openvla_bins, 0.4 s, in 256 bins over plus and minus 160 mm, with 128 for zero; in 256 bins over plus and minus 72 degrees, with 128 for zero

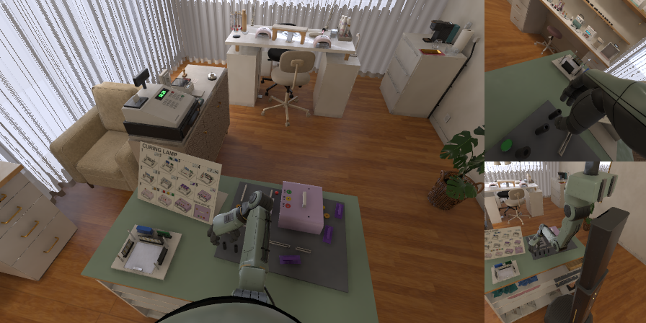R -71 318 950, -6 70 71, -100 0 -8, 39, tips 19 27 149, 31 85 150, 8 85 150, -13 49 80. Base. Camera 990, 0 -70 -72

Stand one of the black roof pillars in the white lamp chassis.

128 141 141 128 128 128 54 128 132 128 128 124 128 128 123 128 128 128 128 128 128 128
